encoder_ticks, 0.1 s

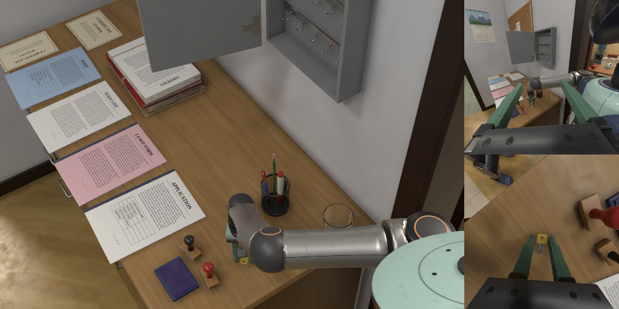R joints 91 -16 126 85 85 55 -163, 450 -365 812, 0 2 -100, 99 11 1, 28. L joints 56 28 14 133 -67 86 14, 269 111 1348, 12 -99 -7, -99 -13 5, 80. Torso joints 383. Camera 221 444 2206, 18 -63 -75, -97 -22 -6
3088,1863,3485,3012,3021,2679,194,28,2688,2366,2206,3563,1290,3024,2212,80,383

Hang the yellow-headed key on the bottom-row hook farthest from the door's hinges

3086,1864,3485,3010,3021,2679,195,19,2689,2365,2205,3562,1289,3024,2211,80,383
